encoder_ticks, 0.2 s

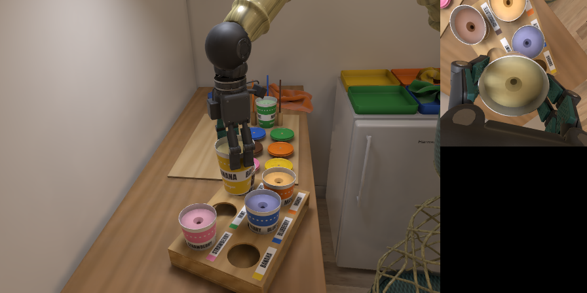R joints 136 -11 44 86 -27 -58 28, 690 244 1066, 0 0 -100, -47 88 0, 83. Torso joints 634. Camera 555 854 1438, 23 -84 -49, -97 -22 -8
3598,1921,2552,3023,1738,1393,2364,83,634

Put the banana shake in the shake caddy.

3589,1888,2575,2987,1740,1378,2388,80,632
